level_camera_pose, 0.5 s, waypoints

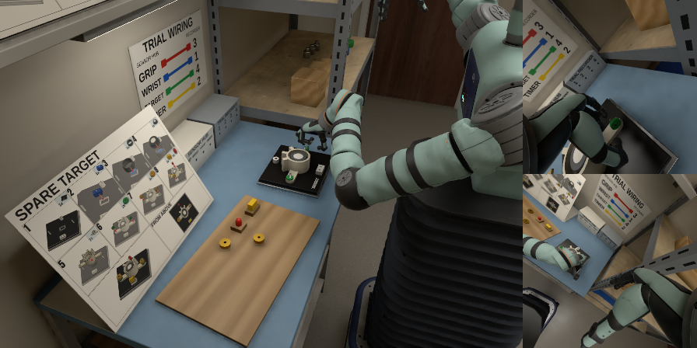R 351 278 1019, 30 94 -18, -81 34 47, 81, tips 13 -10 103, 18 89 104, 3 90 105. L 148 662 994, 2 100 3, 86 0 -52, 24, tips 13 -14 91, 13 -65 91, 5 -37 62. Base. Camera 712, 0 61 79, 100 0 0
R588570505530594482419534547081t500500500i500500500m500500500 L537666498502600503586500448024t500500500i500500500m500500500 B500500500

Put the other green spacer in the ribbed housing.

R588570505529594483419534548081 L538666498500600501585501448025t500501500
